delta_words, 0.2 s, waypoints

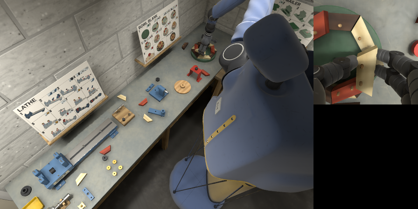R 406 1164 1284, -1 100 0, -59 -1 -81, 26, tips 0 -24 175, 15 25 177, -15 24 177. Base. Camera 2106, 0 84 54, 100 0 0

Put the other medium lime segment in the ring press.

R left 1 down 1 close 15t500526489i500478492m500478492 B500500500
